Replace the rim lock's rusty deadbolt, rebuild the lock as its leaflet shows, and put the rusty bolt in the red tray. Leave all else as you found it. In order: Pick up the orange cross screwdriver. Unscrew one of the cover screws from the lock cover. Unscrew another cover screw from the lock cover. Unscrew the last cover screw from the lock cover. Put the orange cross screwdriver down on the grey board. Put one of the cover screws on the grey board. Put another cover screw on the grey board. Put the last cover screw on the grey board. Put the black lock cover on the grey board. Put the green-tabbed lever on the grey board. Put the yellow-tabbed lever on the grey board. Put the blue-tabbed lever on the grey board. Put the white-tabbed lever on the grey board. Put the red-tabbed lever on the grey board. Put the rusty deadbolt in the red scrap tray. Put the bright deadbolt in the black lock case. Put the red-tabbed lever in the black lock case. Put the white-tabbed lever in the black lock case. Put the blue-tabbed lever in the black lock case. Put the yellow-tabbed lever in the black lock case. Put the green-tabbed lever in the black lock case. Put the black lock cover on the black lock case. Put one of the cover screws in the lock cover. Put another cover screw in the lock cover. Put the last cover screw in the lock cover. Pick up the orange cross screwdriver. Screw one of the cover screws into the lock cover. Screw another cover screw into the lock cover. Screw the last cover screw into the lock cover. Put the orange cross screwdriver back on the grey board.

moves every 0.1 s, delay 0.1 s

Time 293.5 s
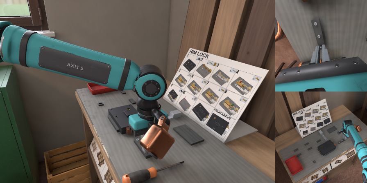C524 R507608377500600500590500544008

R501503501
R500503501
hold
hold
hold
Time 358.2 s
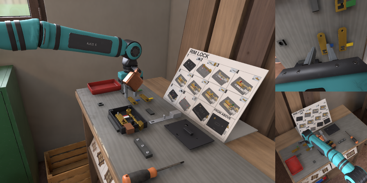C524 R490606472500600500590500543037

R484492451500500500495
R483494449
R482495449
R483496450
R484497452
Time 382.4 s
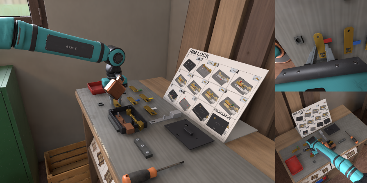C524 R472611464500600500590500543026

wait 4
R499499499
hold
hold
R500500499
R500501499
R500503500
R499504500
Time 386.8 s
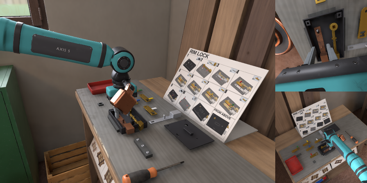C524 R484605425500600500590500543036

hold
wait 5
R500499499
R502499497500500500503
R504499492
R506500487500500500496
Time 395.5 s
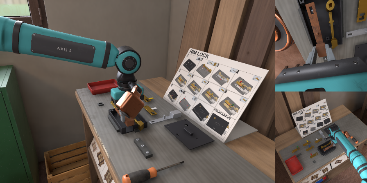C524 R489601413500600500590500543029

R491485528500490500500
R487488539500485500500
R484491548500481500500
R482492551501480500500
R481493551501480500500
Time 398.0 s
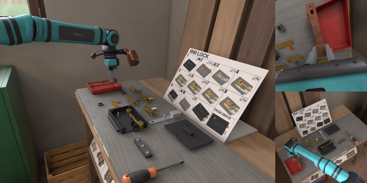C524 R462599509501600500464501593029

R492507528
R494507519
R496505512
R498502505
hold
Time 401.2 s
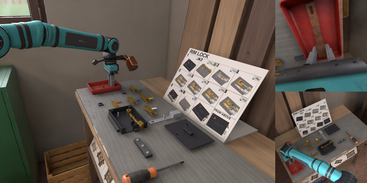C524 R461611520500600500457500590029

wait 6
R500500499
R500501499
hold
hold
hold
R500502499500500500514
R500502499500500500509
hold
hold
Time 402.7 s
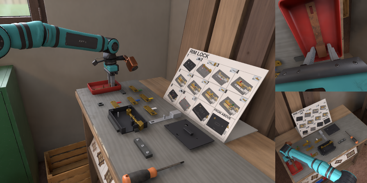C524 R461611521500600500457500590039

hold
R499498499
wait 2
R500494499
R500489498
R501481496
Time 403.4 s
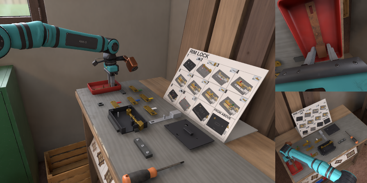C524 R461611521500600500457500590038

R503474492
R510470484
R518471475
R526481466
R530492460500500500503
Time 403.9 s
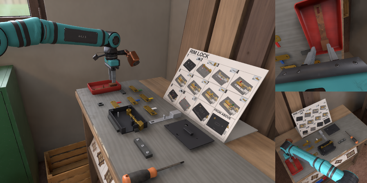C524 R464601516500600500457500590038

R533498456
R533499455500500500495
R534498455
R534498454
R535499453
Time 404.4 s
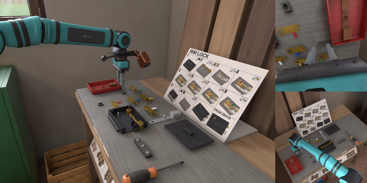C524 R478599498499600500457499590036

R534500453
R533501453
R533501454500500499503
R534500454
R535500454500500499494
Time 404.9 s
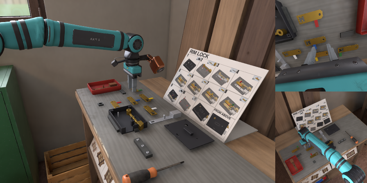C524 R494600478499600501457499590039

R536500453
R536500453
R536499453
R535499453
R534499453
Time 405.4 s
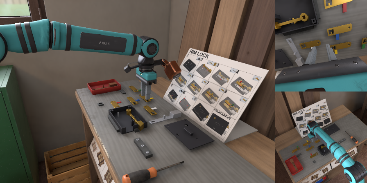C524 R510600458500600501457499590033

R534499454
R533505457499500500503
R530513461
R523519471499500500496
R514522480
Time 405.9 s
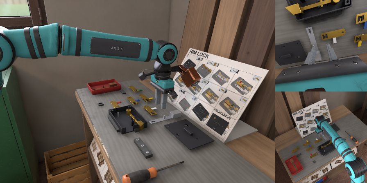C524 R525602439499600501457499590036

R507519490
R502513497500500499506
R500506500
hold
R499500500
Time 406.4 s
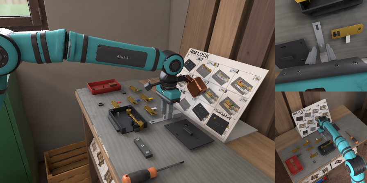C524 R529610434500600500457500590032

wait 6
R499499501
hold
hold
R499498501
hold
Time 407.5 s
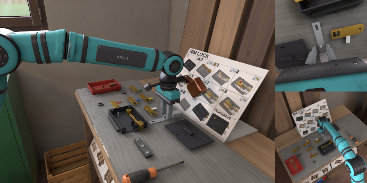C524 R529611434500600500457500590032

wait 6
R499500500500500500503
R499500501
R499502502500500500495
R499503502
R499504502
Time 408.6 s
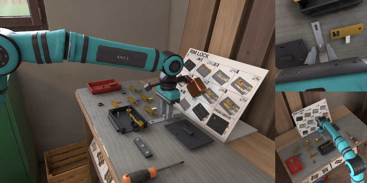C524 R529611434500600500457500590035

R500503501500500500505
R500503501
R500504500
hold
R499502500
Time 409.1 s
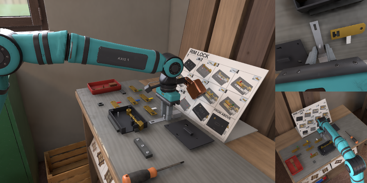C524 R530613435500600500457500590030

hold
hold
hold
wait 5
R499499500500500500497
R500500499500500500470
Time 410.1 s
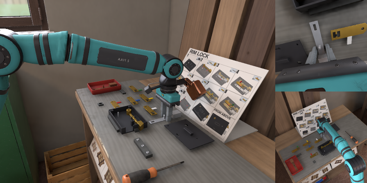C524 R530614435500600500457500590029

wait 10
R499499500
R499497500
R499496500
R498494499
R498493499
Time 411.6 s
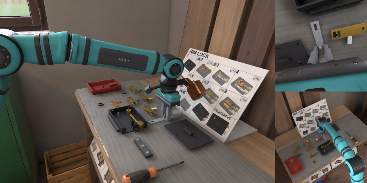C524 R530614435499600500457500590022

R498493500
R499495500
hold
R499497500
hold
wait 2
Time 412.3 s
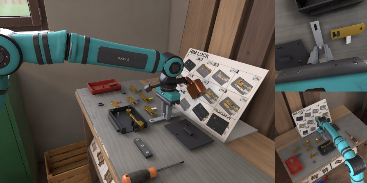C524 R529612435499600500457500590022

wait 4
R499494500
R499490500500500499500
R498483499
R496479499
R493478498500504500500
R489480497500509500500
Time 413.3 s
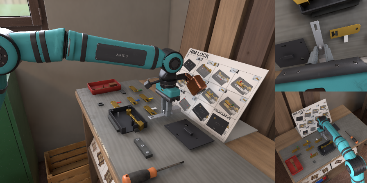C524 R529607434500600500457500590022

R485485496500513500500
R482490495500516499500
R481492495500517499500
R480493495500518500500
R480492495500518500500
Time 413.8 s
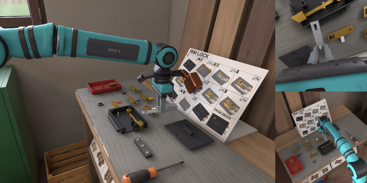C524 R522603432500600500477500597022

R481493494500518500500
R481494495500518500500
R482497495500519500500
R482499496500519500500
R483498495500518499500
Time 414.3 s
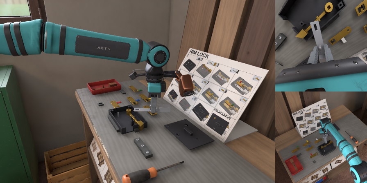C524 R514601430500600500506500600022

R483498495500518499500
R483496494500518500500
R483497495500518500500
R484499495500518500500
R483499496500518500500
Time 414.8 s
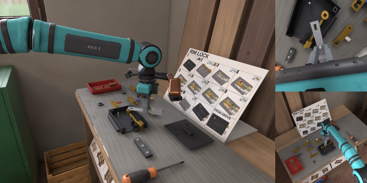C524 R507601428500600501534499594022

R483499496500518500500
R483499496499518500500
R483500495499518500500
R483500495500518500500
R483500495500518500500
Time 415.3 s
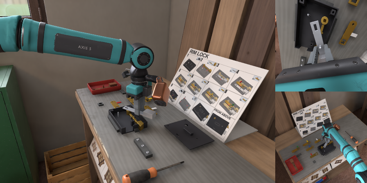C524 R500602426500600500559500581022

R483499495500518500500
R482499495499518500500
R481499495500518500500
R482499495500518500500
R482498495500518500500
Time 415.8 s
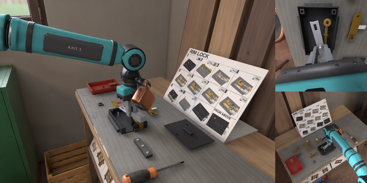C524 R493603423500600500579500561022

R483499495499517500500
R484504496499513500500
R486507497500508500500
R488508498
R492506498
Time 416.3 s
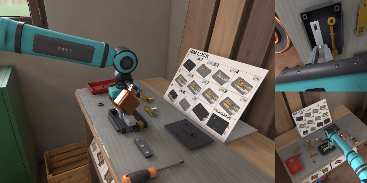C524 R486605422500600500590500544022

R495502499
hold
R499498500499500499500
hold
hold
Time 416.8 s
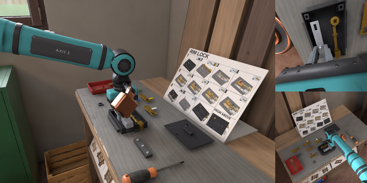C524 R485606421500600500590500544022

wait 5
R499499500
R500499500
R501500500
R501500501
R501500501
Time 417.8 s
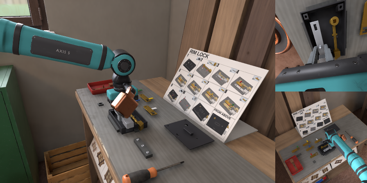C524 R485607421500600500590500544022

hold
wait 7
R500499500
hold
R500501500
R500502500
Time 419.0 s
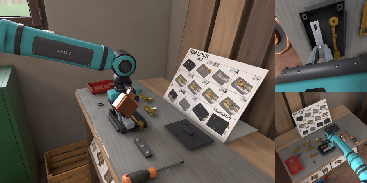C524 R485607422500600500590500544022

R500503500
R499503500
R499501500500500500500
R499501500
hold
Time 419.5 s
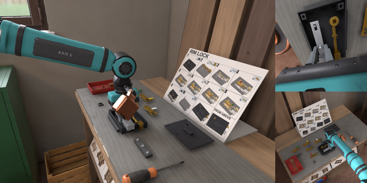C524 R485609422500600500590500544022

hold
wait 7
R499499499
R499501499
R499502499
R499503499
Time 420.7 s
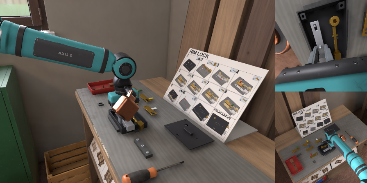C524 R485610422500600500590500544022

R499503499
R499503500
R499503500
R499503500
R499502499
